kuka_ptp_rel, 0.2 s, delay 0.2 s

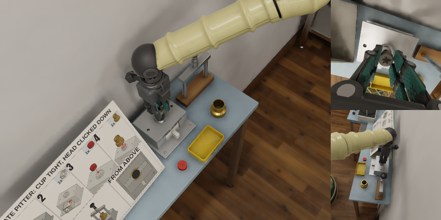R joints 121 -4 60 81 -51 -68 52, 715 258 133, 0 0 -100, 29 -96 0, 26. Torso joints 526. Camera 160 470 1118, 47 -20 -86, -52 -85 -9

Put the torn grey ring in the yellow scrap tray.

PTP_REL {A1 1.54, A2 1.87, A3 0.04, A4 5.01, A5 -0.49, A6 1.61, A7 2.23}
GRIP(22.8)
